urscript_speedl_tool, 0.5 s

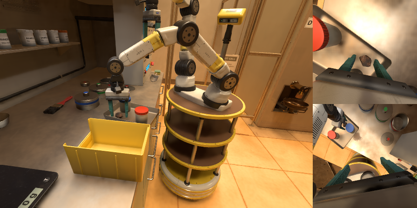R -31 46 920, 0 100 1, -58 0 82, 110. L -177 412 664, 0 100 0, -100 1 -6, 65. Camera 1332, 2 45 89, 100 -5 0

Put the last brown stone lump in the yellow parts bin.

speedl(in_tool([0.000, 0.000, 0.000, 0.00, 0.00, 0.00]), a=5) # right
rq_move(0) # right
speedl(in_tool([-0.001, 0.001, 0.000, -0.01, -0.01, 0.00]), a=5) # left
rq_move(179) # left
